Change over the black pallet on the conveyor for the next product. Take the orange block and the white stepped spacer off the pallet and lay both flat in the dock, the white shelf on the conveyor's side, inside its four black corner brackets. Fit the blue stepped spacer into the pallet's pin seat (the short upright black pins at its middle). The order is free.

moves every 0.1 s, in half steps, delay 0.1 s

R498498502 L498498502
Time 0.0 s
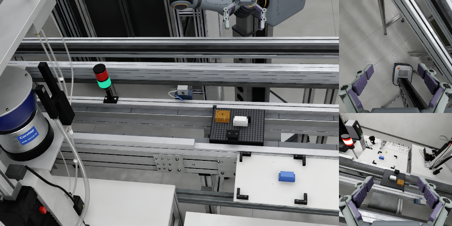C549 R536731534490557418401483500106e481741613 L707770642513594467427487432106e687743737

R498502500500504500500
R495508495502510498500
R492518489503518495500
R488526480505528493500
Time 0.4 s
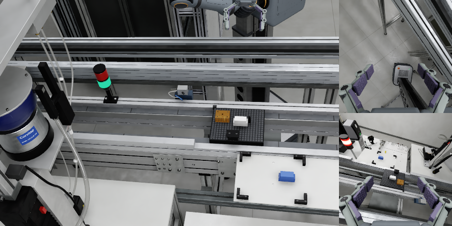C549 R536731534488557419401483503106e481740613 L707770642513594467427487432106e686742737

R487536472505536493500
R486540468504542491500
R485544466504546491500
R485544466504546489491
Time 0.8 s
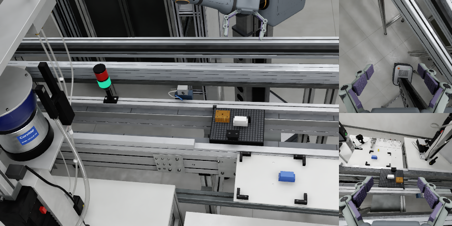C549 R533738528473561425404488526106e485733611 L707770642513594467427487432106e686742737

R485546464504546487500
R485548464504546487485
R485552462504546487500
R485552462504546487488
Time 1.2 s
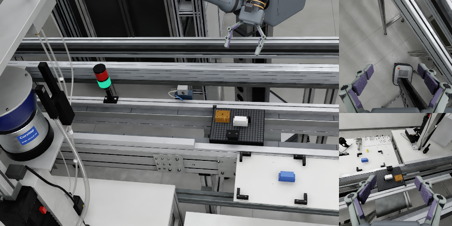C549 R531746522459565436413494549091e492725608 L707770642514594467427487432106e686742737

R485554462504546487500
R485554464502544487491
R484554466504544487500
R484554466504546487491
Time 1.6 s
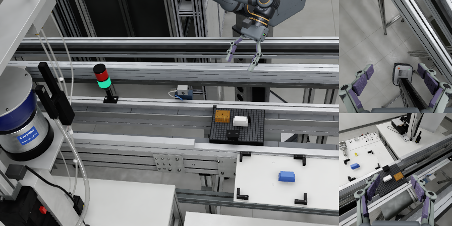C549 R529755515449569449428498570077e500720601 L707770642513594467427487432106e686742737

R484554468504546489500
R484554470504546489491
R485552472502546491500
R485550472502546491491
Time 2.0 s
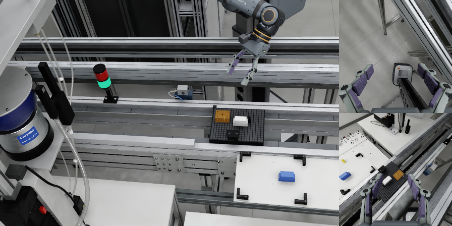C549 R527764510442574466449500586064e509718593 L707770642514594467427487432106e687742737

R487550474502546491500
R489550476502546491491
R492550477502546491500
R494548477500546492491
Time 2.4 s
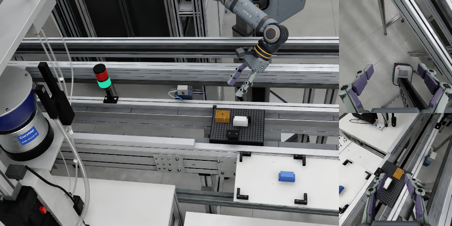C549 R525773505439577483473500596049e518718584 L707770642514594467427487432106e687743737

R498548478500546492500
R504548477501546494500
R510548478501544494500
R518548476499542494500
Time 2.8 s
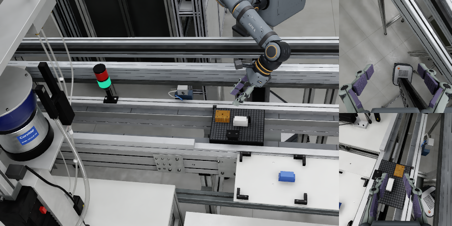C549 R525781501440580500499499600043e529722575 L707770642514594467427487432106e687743737

R521542480497536494500
R519532484497528494500
R515520491
hold
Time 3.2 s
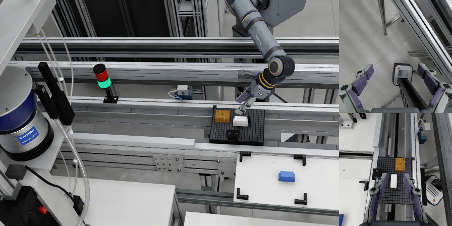C549 R528787498443581510517500599043e536727569 L707770642513594468427487432106e687743737

R502502502500502498500
hold
hold
hold
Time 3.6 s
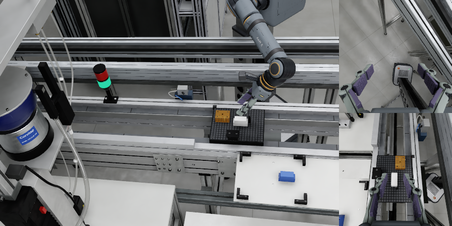C549 R529788498444582511518500598043e537727569 L707770642513594467427487432106e687743737

hold
hold
R497496505
R495496505
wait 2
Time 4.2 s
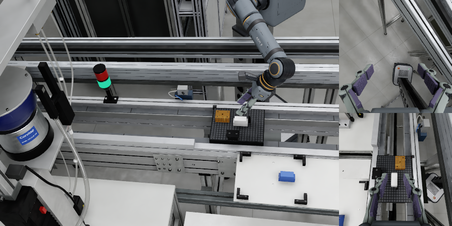C549 R528788498444582511518500598043e537727569 L707770642513594467427487432106e687743737

hold
R498500502
R498514502
R498532500498500500500
R498552498
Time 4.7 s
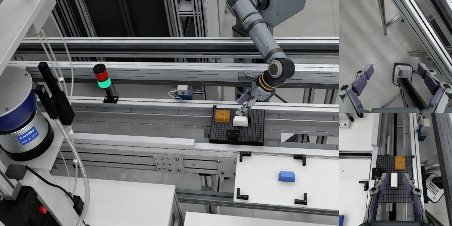C549 R528789498444582511518500598043e536727569 L707770642513594467427487432106e686743737

R497564496
R497564496
R496556501
R496546503
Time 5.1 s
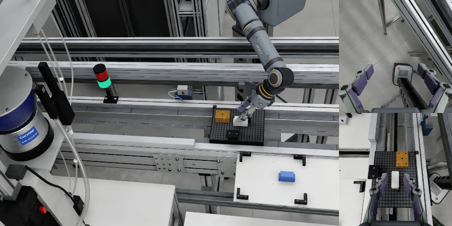C549 R528800497443582510518500598043e537731566 L707770642513594467427487432106e687743737

R497536505
R496522503
R498510502
hold
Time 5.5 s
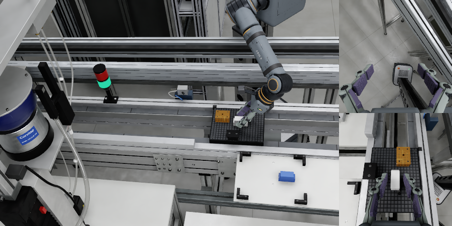C549 R528805497443582510518500598043e536732565 L707770642513594467427487432106e687743737

R500500502500500500471
hold
R498498502
hold
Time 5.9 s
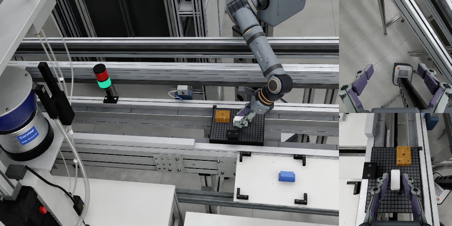C549 R528805497443582510518500598026e537733565 L707770642513594467427487432106e687743737

hold
hold
R498496502
R498486502
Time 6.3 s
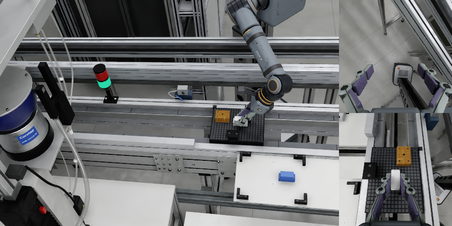C549 R528805497443582510518500598021e536733565 L707770642513594467427487432106e687743737

R498472502500500500490
R501454504
R501444504
R501446504
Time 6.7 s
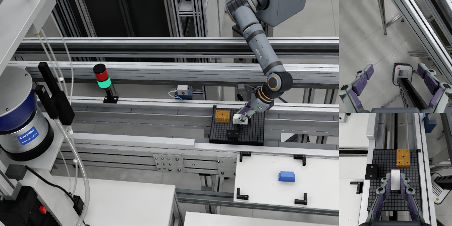C549 R528799497443582510518500598021e536731566 L707770642513594468427487432106e687743737

R498456502
R498472502
hold
hold
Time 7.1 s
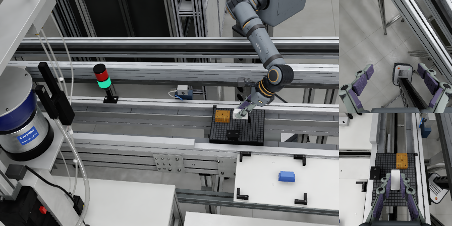C549 R528794497443582510518500598021e536729567 L707770642513594467427487432106e687743737

hold
hold
R500498498498494500500
R500498492498486500500
R503498483500476500500
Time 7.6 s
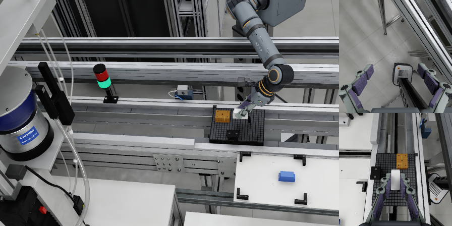C549 R528794496443582508515501599021e536729568 L707770642513594468427487432106e687743737

R504500477500468500500
R505500471500460500500
R506500466498456500500
R505500464498454498500
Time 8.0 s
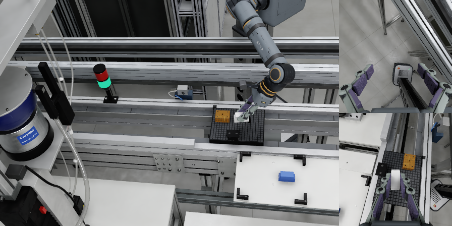C549 R529794492442582497496500600021e536728568 L707770642513594467427487432106e687743737

R505502464500454498500
R505502464500454498500
R507502464500454500500
R507500464498454500500
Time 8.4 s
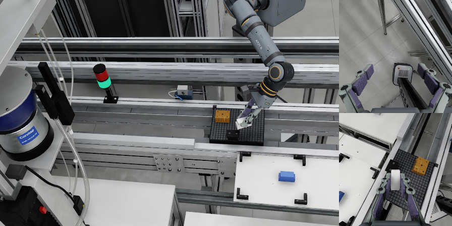C549 R530795485445582483470500596021e534727569 L707770642513594467427487432106e687743737

R507502464498454500500
R507502462498454500500
R509504460500454500500
R510506455500454500500
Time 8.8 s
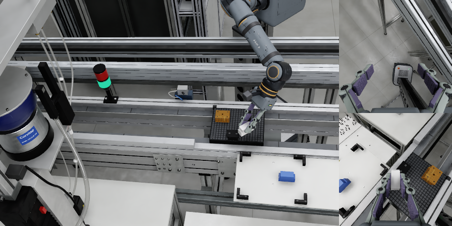C549 R531796479451582469447500585021e531727570 L707770642513594467427487432106e687743737

R511508449498452498500
R512512445498452498500
R511516439498452498500
R511520431498454500500
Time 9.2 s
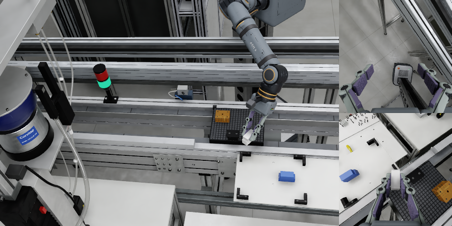C549 R533798470461582458427500568021e530729569 L707770642513594467427487432106e687743737

R515524426498454500500
R516532424498456500500
R515538430498460498500
R509546451498472498500
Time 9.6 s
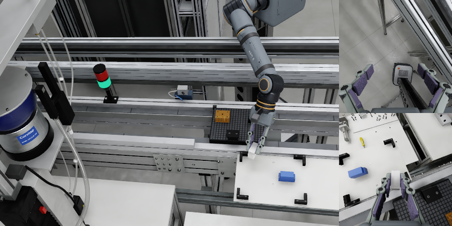C549 R535802459471582451414500550021e533734565 L707770642513594467427487432106e687743737

R505548475
R501544494
R500534502
R499520504
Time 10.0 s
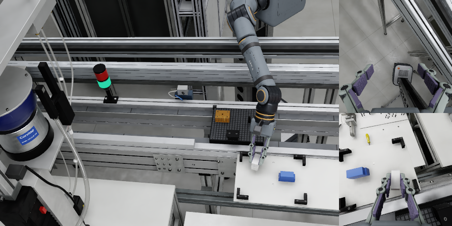C549 R536811454476582448409501542021e536740561 L707770642513594467427487432106e687743737

R501510504500500500515
hold
hold
hold
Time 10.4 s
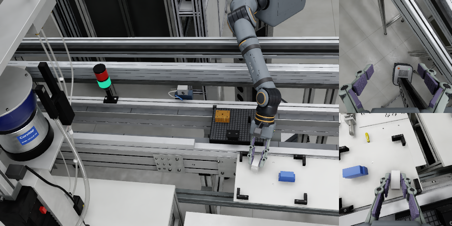C549 R537812454476582448409501542036e536741561 L707770642513594467427487432106e687743737

hold
R498496502
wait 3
R499498504
hold
R499488506
R501470508
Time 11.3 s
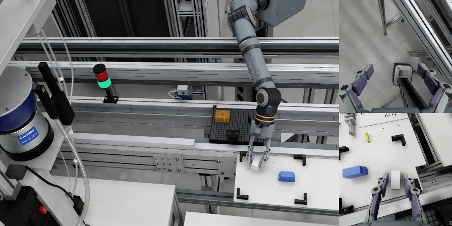C549 R537812454476582448409501542036e536741561 L707770642513594468427487432106e687743737

R497454517498506502503
R492442532499516504500
R483446548497528507506
R476458557497538507500
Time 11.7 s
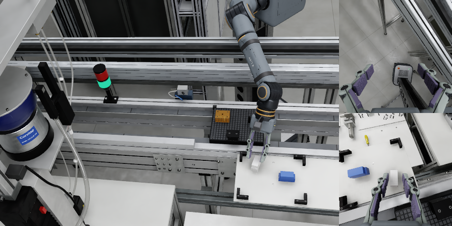C549 R536805458472581449412500548042e534736564 L707770642513594468427487432106e687743737

R471470562496544509505
R467478563496546509500
R467480563494548511503
R467480563494548511500
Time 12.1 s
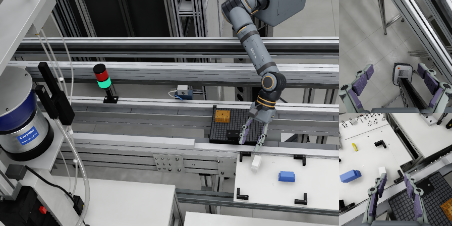C549 R531800468456578455426498568050e531731567 L707770642513594468427487432106e686742737

R468480565496548511504
R468482565496548511500
R468482567496548511503
R468484567496548511500
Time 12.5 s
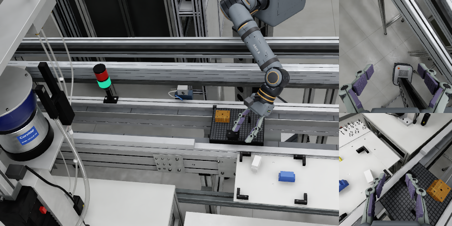C549 R526797478442574466447497585057e531729569 L707770642513594468427487432106e686742737

R468486567496548509500
R468488565496548509500
R469492565498550509503
R469496565498550509500
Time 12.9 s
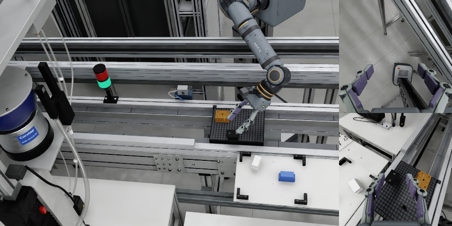C549 R521796488431570481470497596060e530728570 L707770642513594468427487432106e687743737

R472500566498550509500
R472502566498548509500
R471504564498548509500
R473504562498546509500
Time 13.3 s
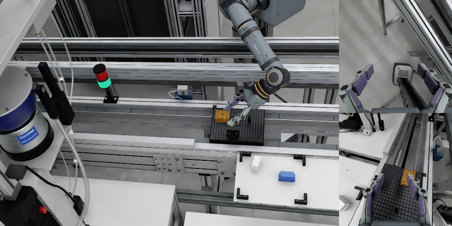C549 R517796498425567498497499600060e529729569 L707770642513594467427487432106e687743737

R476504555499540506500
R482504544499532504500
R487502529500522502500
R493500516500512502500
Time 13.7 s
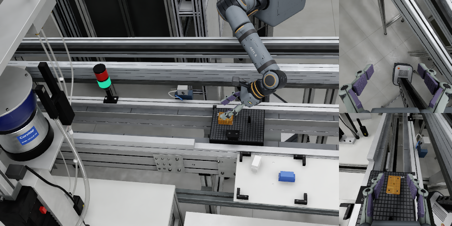C549 R513797505425565512516500599060e528731569 L707770642513594467427487432106e687743737

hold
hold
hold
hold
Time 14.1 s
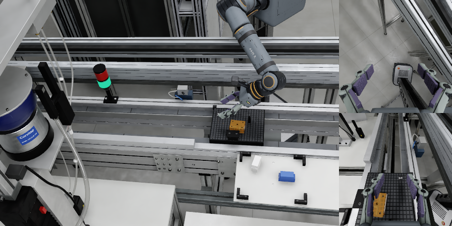C549 R513797505425564514518500598060e528731568 L707770642513594467427487432106e687743737

R499496504 L499496504
R501488504e504490499 L499488504e502490500
R500474502e504476499 L499476504e502478500
R498460502e504462497 L498462502e504464499
R498446502e504450499 L498450502e498444498
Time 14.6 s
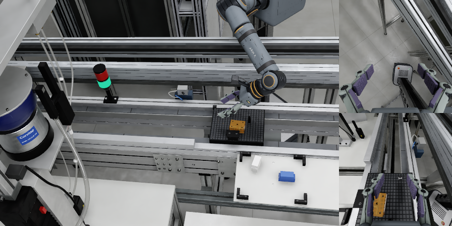C549 R513795506425564514518500598060e528729568 L707768642513594467427487432106e686741737

R498436502e502442500 L498436502e486420501
R498428502e502438502 L499428504e478406500
R498430502e502440502 L499430504e482414499
R498436502e502442500 L498436502e490428500
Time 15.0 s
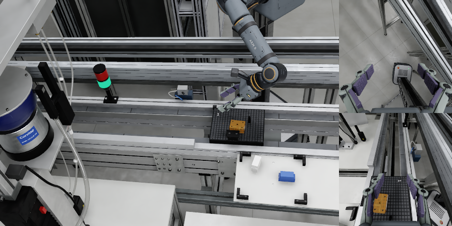C549 R513784505425564514518500598060e528718569 L707758642513594468428487432106e684727737

R498440502e504444499 L498442502e498438498
R500444502e504444497 L500446502e504446499
R501444504e504444497 L501446504e504446499
R501442504e504444499 L501444504e502444500
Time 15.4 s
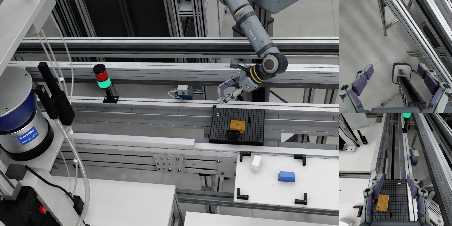C549 R513775505425564514518500598060e528709569 L707748642513594468427487432106e684718737

R499440504e502444500 L499442504e498440498
R498440502e504444499 L499442504e496438499
R498446502e504446497 L498446502e502446498
R498446502e504446497 L498446502e502446498
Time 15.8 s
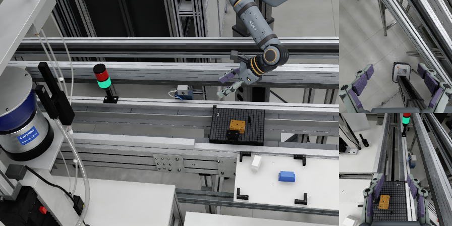C549 R513766506425564514518500598060e528700569 L707739642514594468427487432106e684708737

R498444502e504446497 L498446502e502444500
R498442502e502444500 L499444504e498440498
R499444504e504446499 L499444504e500444500
R499446504e504446497 L499446504e504448499
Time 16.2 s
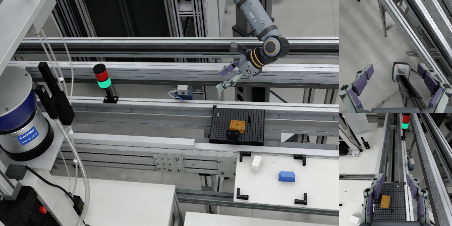C549 R513757505425564514518500598060e528691569 L707730642513594468427487432106e684700737

R499452504e505448495 L499452504e516464497
R498462502e505458495 L499464504e520478496
L500478502e514488497
Le506494499
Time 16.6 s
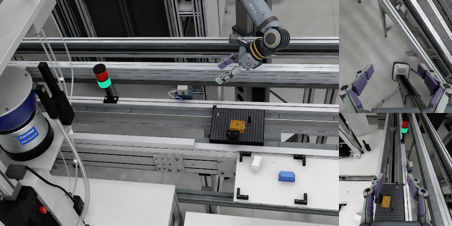C549 R513750506425564514518500598060e528685569 L707724642513594467427487432106e686696737

hold
hold
L497498505
hold
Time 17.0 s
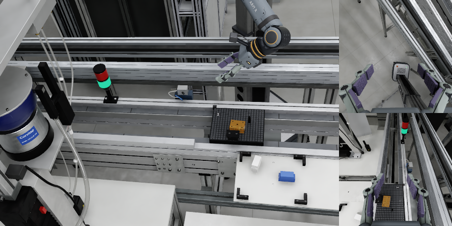C549 R513749505425564514518500598060e528683568 L707723642513594467427487432106e687696737

hold
R502506502500494500500
R504516499498486500503
R506532497498476500500
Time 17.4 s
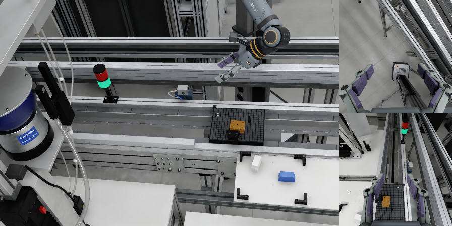C549 R513750505424564513517500599060e527683568 L707723642513594467427487432106e687695737

R507546495500468500505
R509556492500460500500
R511564492500456500500
R512566490500454498500
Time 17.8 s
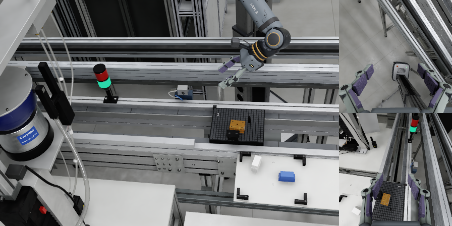C549 R515758504423564499499500600065e524684569 L707723642513594468427487432106e687695737

R515568491500454498504
R514566489500454498500
R515566491500454498500
R515566491500454498500
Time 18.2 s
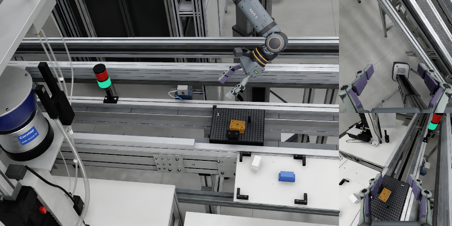C549 R517769502426564480473500596069e519688569 L707723642513594467427487432106e687695737

R515566491500452498504
R514568489498452498500
R514568489498452498500
R515568491498454500500
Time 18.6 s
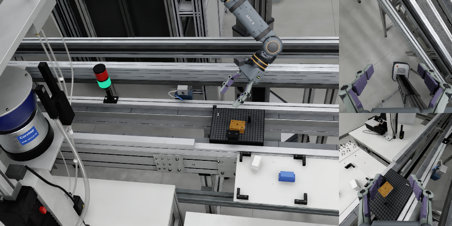C549 R519780500434564461449500586073e511695569 L707723642513594467427487432106e687695737

R515566491500454500504
R515564491500456500500
R513558493500458498500
R509546496500466498500
